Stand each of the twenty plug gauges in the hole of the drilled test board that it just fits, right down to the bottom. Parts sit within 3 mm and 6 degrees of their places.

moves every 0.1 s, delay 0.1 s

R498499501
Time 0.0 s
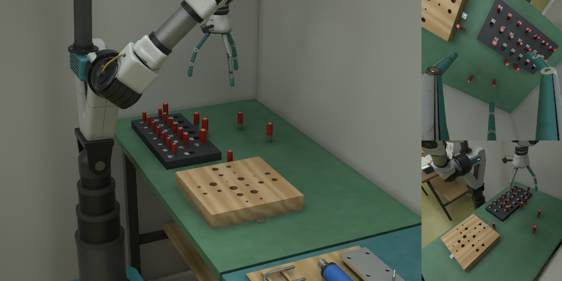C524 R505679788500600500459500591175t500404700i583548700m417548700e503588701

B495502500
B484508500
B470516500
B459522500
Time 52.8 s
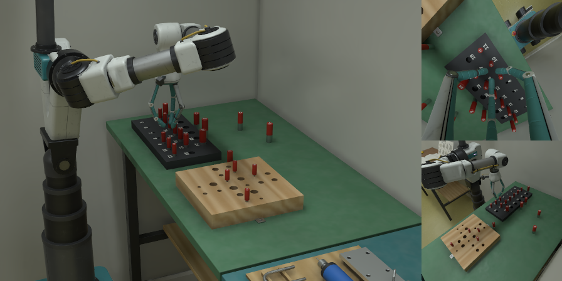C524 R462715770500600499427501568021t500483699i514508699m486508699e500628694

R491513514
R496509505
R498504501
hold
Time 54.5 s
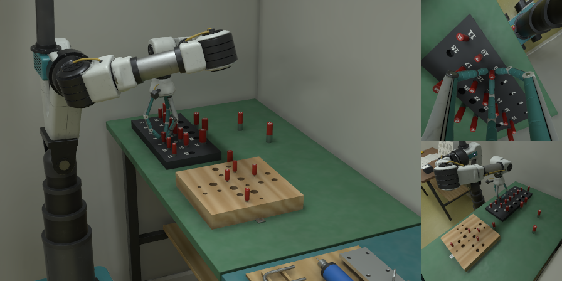C524 R459727775500600500427500568020t500483699i514508699m486508699e501633700

Rt500505500i496498500m504498500
hold
Rt500505500i496498500m504498500
Rt500501500i499499500m501499500
Rt500506498i493496497m507496497
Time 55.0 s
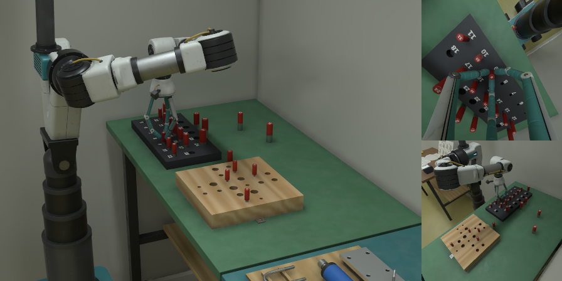C524 R459727775500600500427500568012t500488700i511507700m489506700e501633700

R498493500t500510496i486492494m514492494
R498484500t500512495i484491493m517491493
R499469500m516491493
R500457498
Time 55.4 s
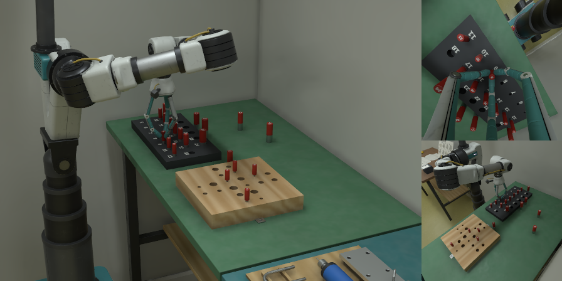C524 R459723774500600500427500568009t500490698i510506699m491506699e501631699

R506450491500498499500i484491493
R512450481500496500500
R521457468500494500500
R529466457500493500500
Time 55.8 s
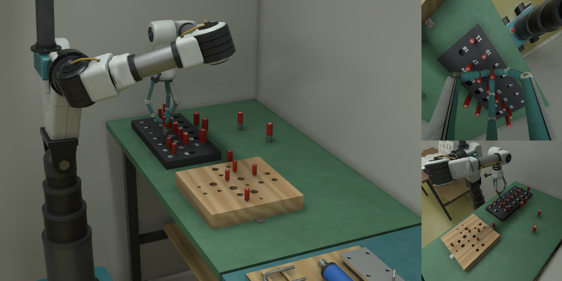C524 R462709771500600500425500566009t500490698i510506699m491506699e498625689

R535479448500491500500e486507427
R537488444500490500500
R538495443499489500500
R539498442499489500500
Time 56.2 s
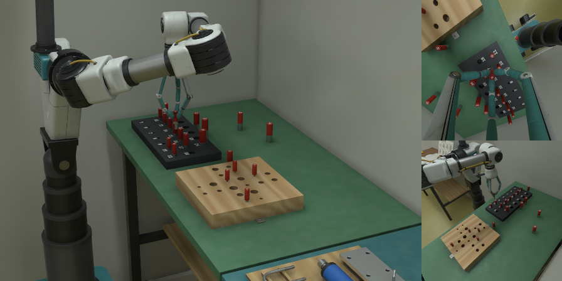C524 R475702751499600501418499557009t500490698i510506699m491506699e494628664

R539499443499488500500
R539499443499488499500
R539499443499487499500
R539499442499487499500e467521450
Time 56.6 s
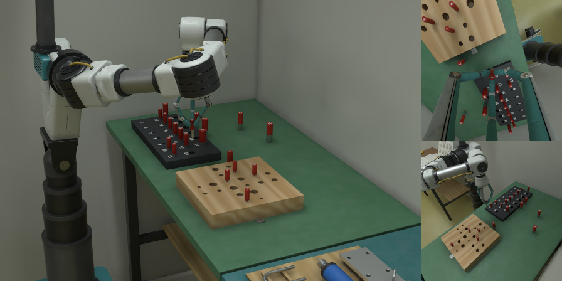C524 R488702735499600501412499547009t500490698i510506699m491506699e485637644

R539499442499487500500e467520455
R539498442499487500500e467516460
R539499442499487499500
R539499443499487499500i484492493m514490493
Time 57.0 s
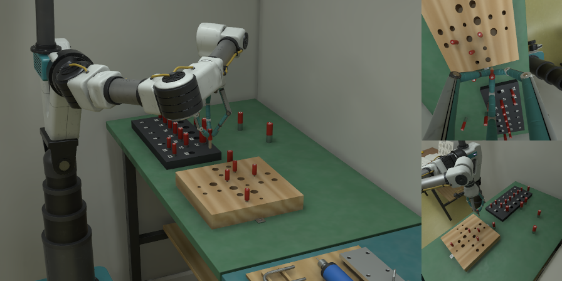C524 R501702715499600500406499533009t500490698i510506699m491506699e475642630

R539500443499487499500
R539502442499488500500
R539505442499489500500
R538508443499490499500
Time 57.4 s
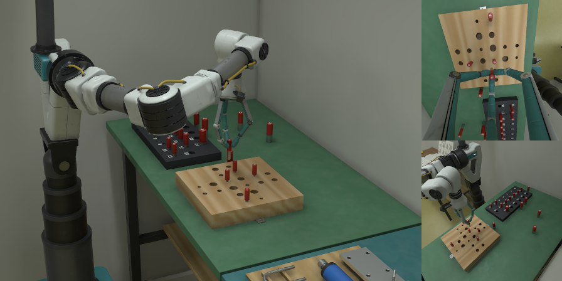C524 R515703696499600500402499519008t500490698i509506698m491505698e467647623

R537512444499491499500
R535516447500492499500
R530519456500493499500
R522522467
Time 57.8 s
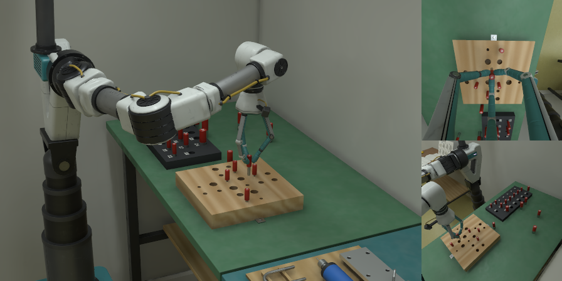C524 R530708676498600500400498508008t500490698i509506698m490505698e463651619

R513521481499497499500
R505518491
hold
hold
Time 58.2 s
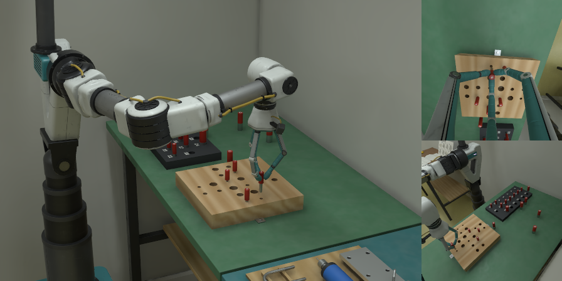C524 R533715671499600500400499505008t500490698i509506698m490505698e462652619

R498500501
hold
hold
R499501503500500499500
R499504504
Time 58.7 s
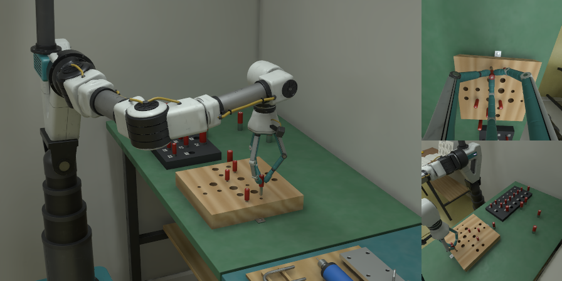C524 R533715671499600500400499505008t500490698i509506698m490505698e462652619

R499506503499500499500
R499506502m515491494
R499505501
R499505501
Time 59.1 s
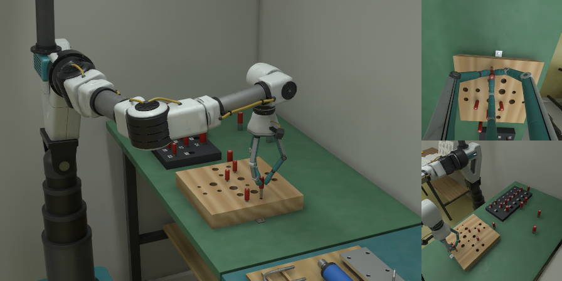C524 R533718671500600499400500505008t500490698i509506698m491505698e462653619

R499504500
R499504500
hold
hold
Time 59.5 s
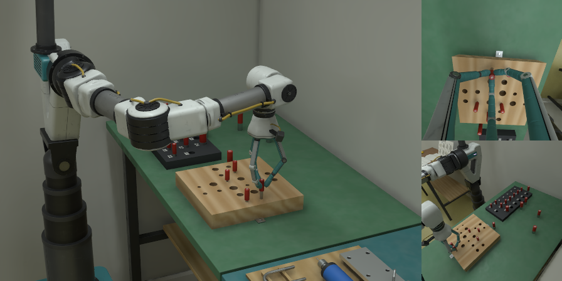C524 R534720671500600499400500505009t500490698i509506698m490505698e462653619

hold
hold
R498502501
R498506501
R498509501
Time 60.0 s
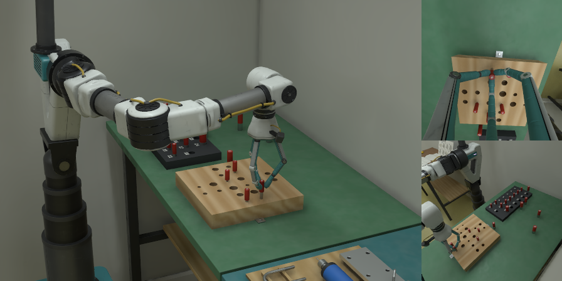C524 R534720671500600499400500505009t500490698i509506698m490505698e462653619

R499508501
R499507501
R499505501
hold
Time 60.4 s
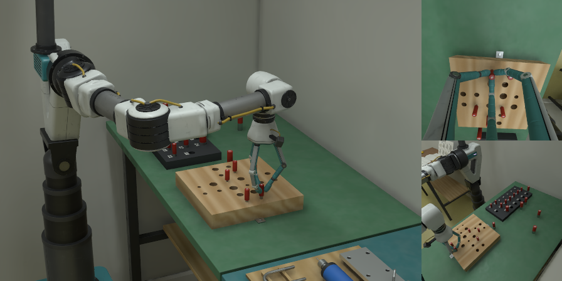C524 R534724671500600499400500505009t500490698i509506698m490505698e462654618

hold
hold
Rt500505498i492496497m508496497
R498499500t500499500i500500501m500500501
Ri501500500m499500500
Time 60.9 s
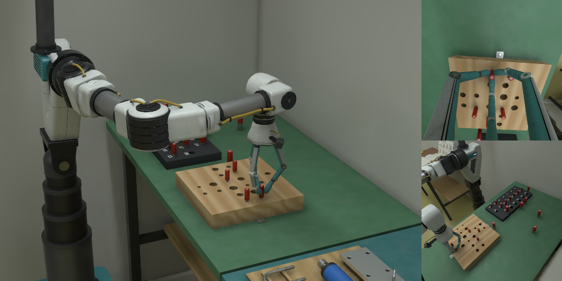C524 R534724671500600499400500505011t500489698i511506699m490506699e462654619

Rt500499500i501501500m498501500
R499499501t500498500i501501499
R499498501t500498500i502501500m498501500
R499492501t500498500
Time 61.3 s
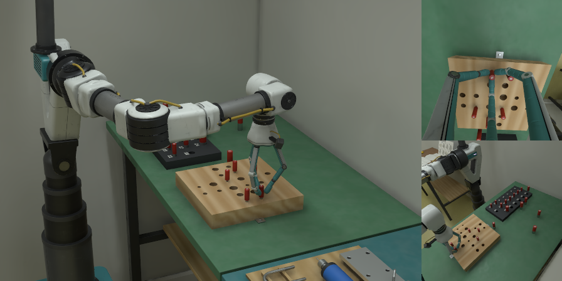C524 R534724671500600499400500505014t500487698i512507698m488507699e462654618

R498486501t500498500i502501500m498501500
R498477502t500497501i502501501e501495500
R496472504e502494501
R490471512t500498501m499501501e501494501
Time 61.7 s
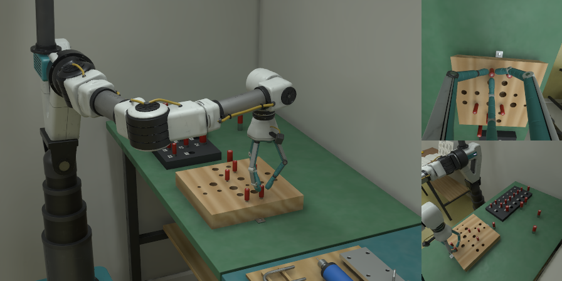C524 R533718672500600499400500505020t500484699i514509699m486508699e462652619

R482474522e502495502
R472482536e503496502
R465488546e506496505
R460494553e508496507
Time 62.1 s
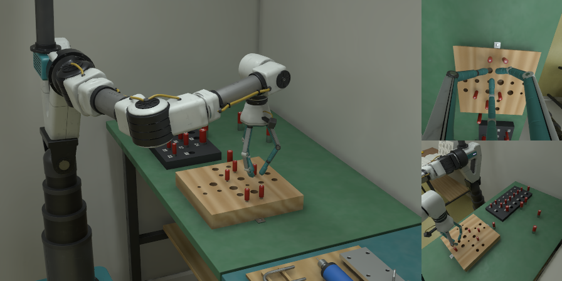C524 R526712681501600499400501505021t500483700i514509700m485509700e463651620

R459497555i501500500e510495509
R459499555501500501500e513493511
R458499555
R458499554
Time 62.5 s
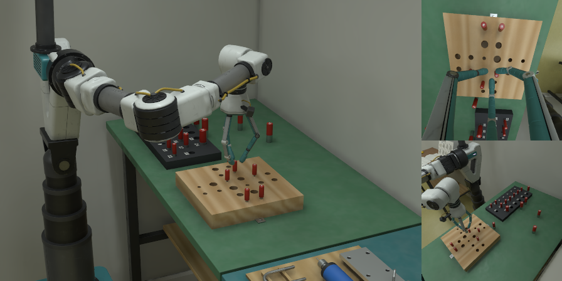C524 R513712699501600499400501505022t500483700i515509700m485509700e468648624

R458499555
R459499555
R458499555e526486527
R458499555501500500500
